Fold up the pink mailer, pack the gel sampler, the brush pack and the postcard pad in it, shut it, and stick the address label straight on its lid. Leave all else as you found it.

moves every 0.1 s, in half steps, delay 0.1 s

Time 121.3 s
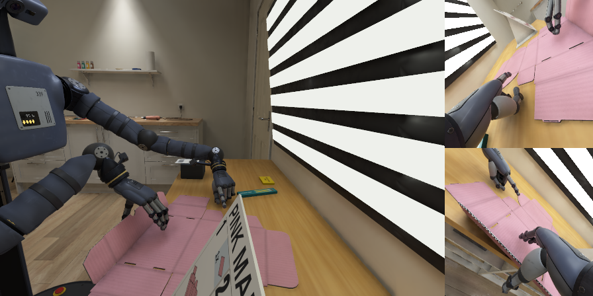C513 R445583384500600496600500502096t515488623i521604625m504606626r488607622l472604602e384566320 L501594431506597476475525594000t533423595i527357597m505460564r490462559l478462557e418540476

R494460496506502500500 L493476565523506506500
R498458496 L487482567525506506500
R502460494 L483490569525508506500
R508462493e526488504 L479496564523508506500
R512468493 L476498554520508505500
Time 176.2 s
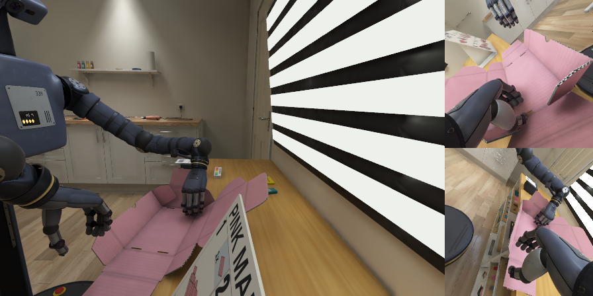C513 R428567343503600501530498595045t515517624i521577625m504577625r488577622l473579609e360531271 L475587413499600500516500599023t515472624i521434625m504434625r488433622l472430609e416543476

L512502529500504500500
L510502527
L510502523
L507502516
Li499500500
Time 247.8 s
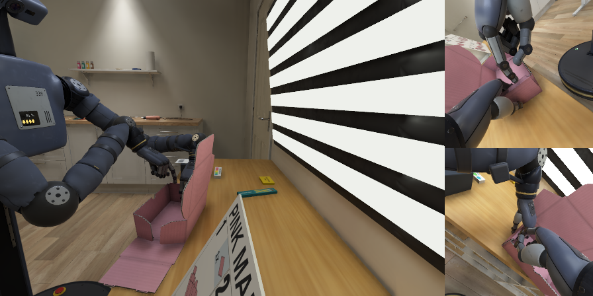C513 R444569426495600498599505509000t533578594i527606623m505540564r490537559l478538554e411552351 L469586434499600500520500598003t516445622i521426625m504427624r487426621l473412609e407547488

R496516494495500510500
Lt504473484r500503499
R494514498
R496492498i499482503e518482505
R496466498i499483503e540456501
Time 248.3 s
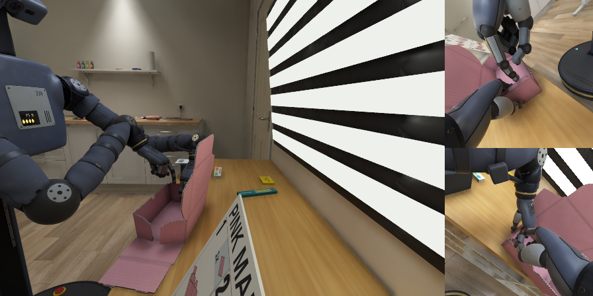C513 R443568426493600496599507508000t533578594i527594626m505540564r490537559l478538554e413550351 L469586434499600500520500598003t516444622i521425625m504427624r487426621l473412609e407547488

R500458496498492506500i500496500e543450491 Li499509498m501518493r500505499
R501464492500484502500i501511498e536456475 Lt501475485i500512498r500502500
R498474478502476500500i501516497e529464452
R495478460504470500500i501515497e525464428 Lt501476485r500499500
R492484440504466500500i501511497e517466405
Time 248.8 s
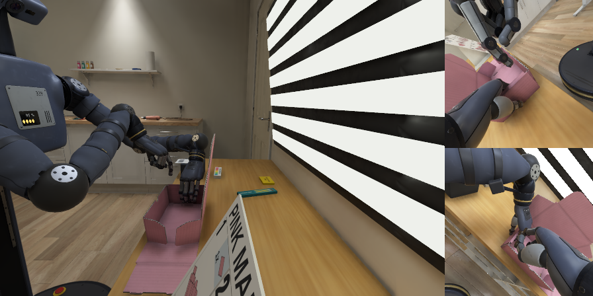C513 R442560422493600495597508522000t533577594i528600624m505540564r490537559l478538554e421540346 L469586433499600499520501598003t517443621i521424625m505427624r487428621l472412609e407547488

R489486427504466500500i501507497
R490488421504464500500 Lr500501500
R492492418504464500500i500502499e472486384
R496496422504464500500i500501500
R501498430504464500500e455494403
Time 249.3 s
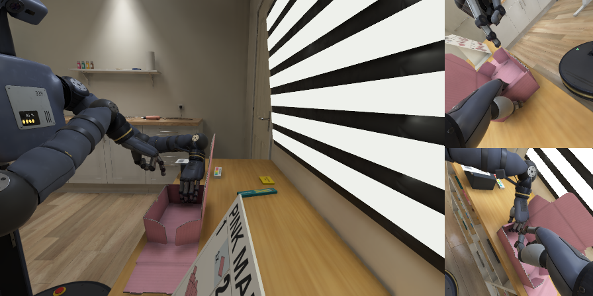C513 R440556400496600497583505555000t533577594i529610621m505540564r490537559l478538554e417534312 L469587433499600499520501598003t517443621i521424625m505427624r487428621l472412609e407547488

R507500435502464500500
R514500439502464502500
R518502445502464502500 Lt500476485
R522502446502466502500
R524500450500470502500
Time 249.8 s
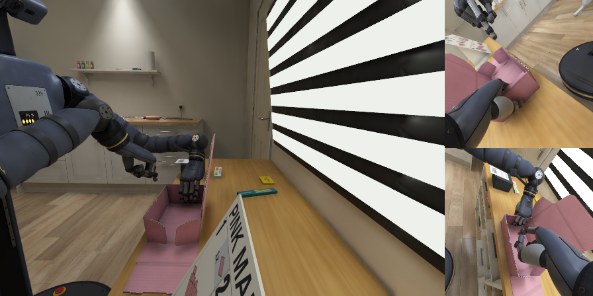C513 R443556384496600498560504580000t533577594i529610621m505540564r490537559l478538554e407529292 L469587433499600499520501598003t517443621i521424625m505427624r487428621l472412609e407547488

R525500454500472500500
R525500460502474500500
R524500466502478500500
R515500479500486500500
R505500492
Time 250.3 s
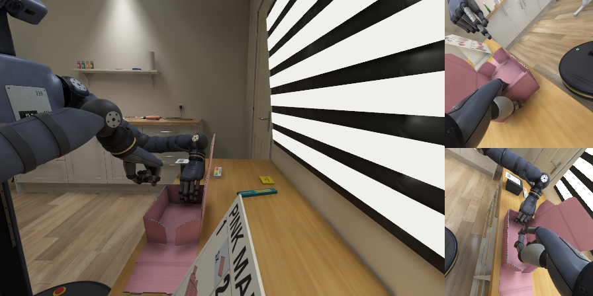C513 R449556374496600498542504591000t533577594i529610621m505540564r490537559l478538554e403525286 L469587433499600499520501598003t517443621i521424625m505427624r487428621l472412609e407547488

Lt499476485r501501500
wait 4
R500502500
hold
R502502500
hold
hold
Lt499500500i500491500m500489500r500487500l500496499
Lt500501500i500485499r501486500
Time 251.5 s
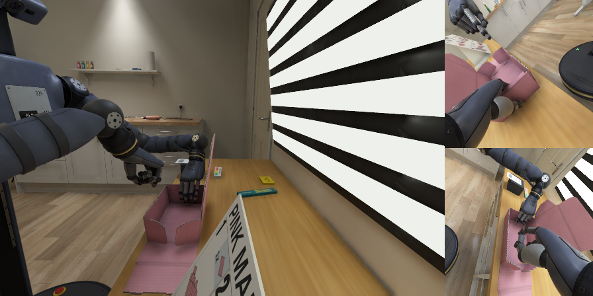C513 R449556374496600497542504591000t533577594i529610621m505540564r490537559l478538554e403525286 L469587433499600499520501598003t517443621i521424625m505427624r488428621l472412609e407547488

Lt499500500i500485499m501488499r501486500
Lt500501500i500487498m501488498r500495500
Lt500499500i500501500m501492499r500501500
Li500508501m500499501
Lt500499500m500507502r500504500
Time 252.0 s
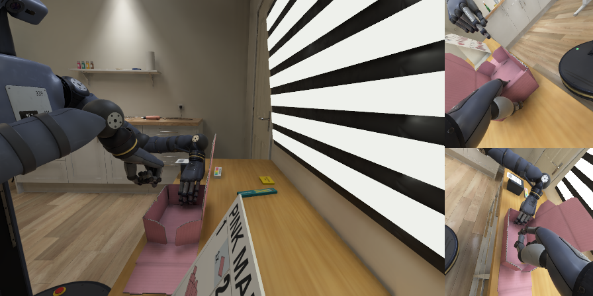C513 R449556374496600497542504591000t533577594i529610621m505540564r490537559l478538554e403525286 L469587433499600500519500598020t517444622i521408624m506409622r489414621l473409609e407547488

Li500514501m499509501
Li500514500
Li500515500
Li499511499r500499500
Li499504499
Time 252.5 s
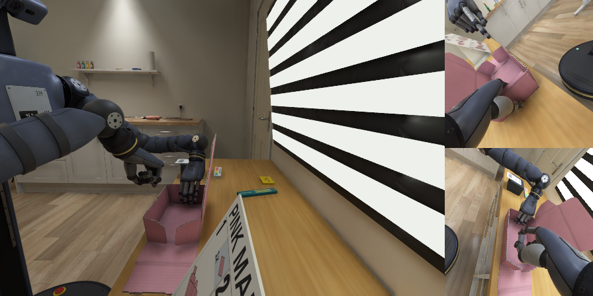C513 R449556374496600497542504591000t533577594i529610621m505540564r490537559l478538554e403525286 L469587433499600500519500598010t516445622i521422626m505418624r489417621l473409609e407547488

R498500502 Li499498499
R493502515500508500500
R486502531502518500500 Li501493500
R483504543502524498500 Li502491500
R484506549500526498500 Li502490500
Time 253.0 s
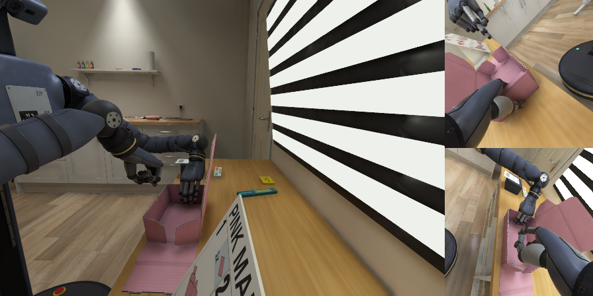C513 R448556377496600498548503588000t533577594i529610621m505540564r490537559l478538554e404526288 L469587434499600500519500598011t516445622i520419625m505418624r489416621l473409609e407547488

R484508555500528498500 Li502493500
R484508561500530496500 Li500501500m500501500
R487510565500532496500 Li499506500m501502500
R489512567502532496500 Lm501503500
R491514569502532498500 Li499504500m501504500
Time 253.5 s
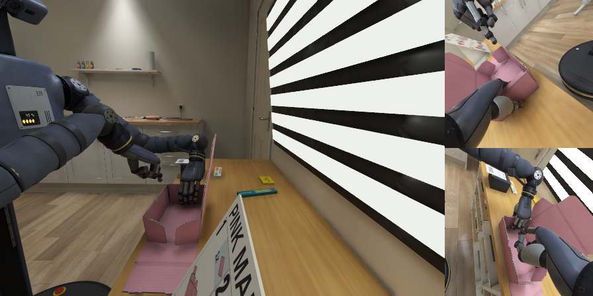C513 R444559394498600499572502570000t533577594i529610621m505540564r490537559l478538554e412535304 L469587434499600500519500598013t517445622i521414625m505418624r489416621l473409609e407547488

R493516569500530498500
R499520566500528498500 Lm500502500
R500526562500524498500
R502530556500522500500
R501528548500518500500e506514558
